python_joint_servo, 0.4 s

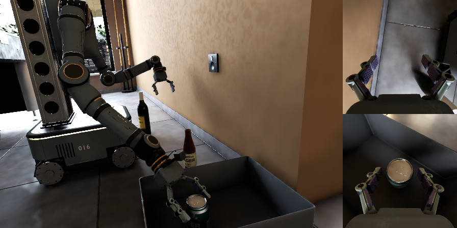R joints -13 38 51 -36 -21 107, 326 -691 98, 41 -66 -62, -85 -53 0, 90. L joints 11 4 97 34 -100 -72, 490 124 291, 9 -49 -87, -99 -17 0, 106. Torso joints 182. Camera 145 -1145 508, 27 93 -26, 95 -30 -9
right.servo_j([-0.224, 0.661, 0.882, -0.633, -0.359, 1.864])
right.gripper.move(0.090)
left.servo_j([0.187, 0.072, 1.699, 0.599, -1.752, -1.257])
left.gripper.move(0.106)
torso.move(0.182)

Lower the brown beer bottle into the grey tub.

right.servo_j([-0.428, 0.800, 1.221, -0.336, -0.541, 1.741])
